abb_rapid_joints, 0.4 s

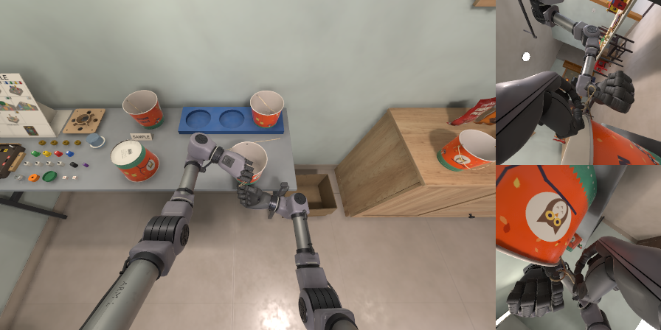R joints 8 -6 76 95 -75 82, 485 34 937, 17 67 72, 18 70 -69, 0, tips 14 41 109, 21 49 110, 5 45 64, -12 42 57, -28 39 52. L joints 42 -2 35 -114 106 38, 522 -11 944, 5 -69 -72, 70 54 -47, 0, tips 15 -40 108, 21 -49 109, 5 -44 66, -12 -42 59, -27 -39 54. Torso joints 502. Base. Head 0 62. Camera 224 0 1596, 47 0 -88, 0 -100 0
T_ROB_R: MoveAbsJ [8.4,-5.8,76.1,95.0,-75.4,82.1], vmax, fine, tool0;
T_ROB_R: g_MoveTo 0.0;
T_ROB_R: Set_thumb [14.4,41.1,108.9];
T_ROB_R: Set_index [21.0,49.1,110.1];
T_ROB_R: Set_middle [5.0,44.9,64.1];
T_ROB_R: Set_ring [-11.7,42.0,57.3];
T_ROB_R: Set_little [-27.6,39.5,52.1];
T_ROB_L: MoveAbsJ [41.5,-2.4,35.1,-114.1,105.8,38.2], vmax, fine, tool0;
T_ROB_L: g_MoveTo 0.0;
T_ROB_L: Set_thumb [15.3,-40.4,108.3];
T_ROB_L: Set_index [21.0,-48.8,109.0];
T_ROB_L: Set_middle [5.0,-43.6,66.3];
T_ROB_L: Set_ring [-11.6,-41.7,59.1];
T_ROB_L: Set_little [-27.4,-38.9,53.5];
Set_torso [502.0];
Set_base [0.0,0.0,0.0];
Set_head [0.1,62.1];

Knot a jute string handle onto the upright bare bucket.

T_ROB_R: MoveAbsJ [8.6,-5.4,75.8,95.4,-75.5,82.0], vmax, fine, tool0;
T_ROB_R: Set_thumb [16.1,46.2,106.4];
T_ROB_R: Set_index [21.1,43.8,106.7];
T_ROB_R: Set_middle [5.0,45.0,64.0];
T_ROB_R: Set_ring [-11.5,42.0,57.2];
T_ROB_R: Set_little [-27.2,38.8,52.8];
T_ROB_L: Set_thumb [16.4,-44.7,106.3];
T_ROB_L: Set_index [21.0,-44.4,106.2];
T_ROB_L: Set_middle [5.0,-43.6,66.7];
T_ROB_L: Set_ring [-11.4,-41.0,59.6];
T_ROB_L: Set_little [-27.2,-38.9,53.4];
Set_base [0.0,0.2,0.0];
